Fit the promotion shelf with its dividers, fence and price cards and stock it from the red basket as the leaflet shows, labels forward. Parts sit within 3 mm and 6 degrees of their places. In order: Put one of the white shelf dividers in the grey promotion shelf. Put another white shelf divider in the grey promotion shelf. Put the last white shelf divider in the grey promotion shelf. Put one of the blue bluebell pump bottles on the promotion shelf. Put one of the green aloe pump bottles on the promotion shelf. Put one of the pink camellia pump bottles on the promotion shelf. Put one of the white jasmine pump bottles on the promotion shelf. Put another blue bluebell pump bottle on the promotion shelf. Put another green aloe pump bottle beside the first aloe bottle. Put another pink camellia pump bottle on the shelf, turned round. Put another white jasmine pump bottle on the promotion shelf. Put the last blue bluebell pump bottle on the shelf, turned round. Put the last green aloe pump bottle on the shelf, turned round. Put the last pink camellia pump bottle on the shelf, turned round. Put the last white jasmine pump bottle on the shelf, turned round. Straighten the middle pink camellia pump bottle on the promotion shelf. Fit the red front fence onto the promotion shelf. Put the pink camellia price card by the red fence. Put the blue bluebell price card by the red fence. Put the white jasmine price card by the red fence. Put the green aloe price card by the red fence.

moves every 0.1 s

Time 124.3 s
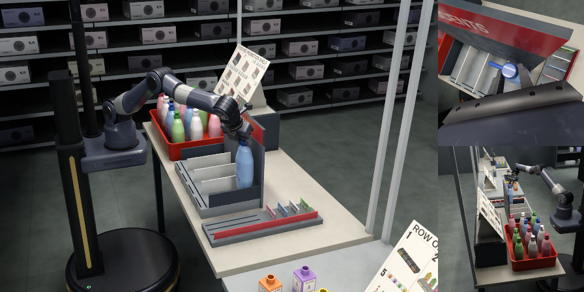C525 R520686650532582548583500444031e438630677

hold
R498496501
hold
R499497501
R500501503
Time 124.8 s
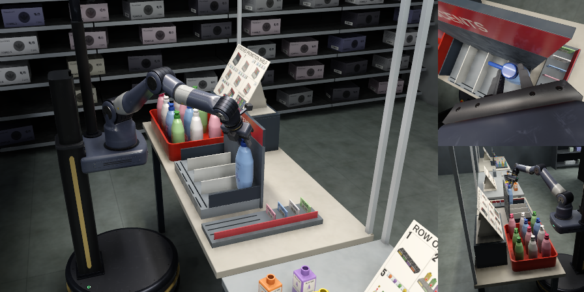C525 R521686650532582548583500444031e438630677

R502506506
R502509507500500500500
R502511506
R500510503
R499509502500500500519
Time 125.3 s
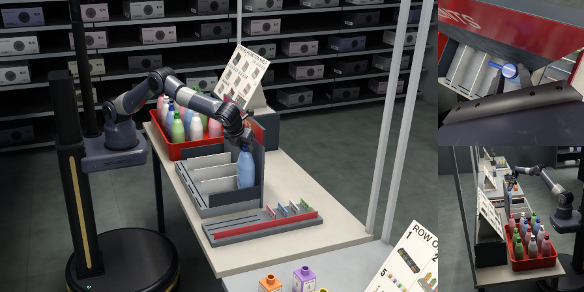C525 R522693653532582548583500444032e440631678

R498504501
hold
hold
hold
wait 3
R499499502
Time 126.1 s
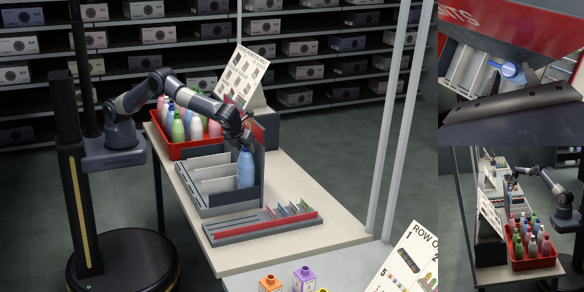C525 R522694653531582547583500444050e440631678

hold
hold
hold
R497493497
R494485493
R490476488
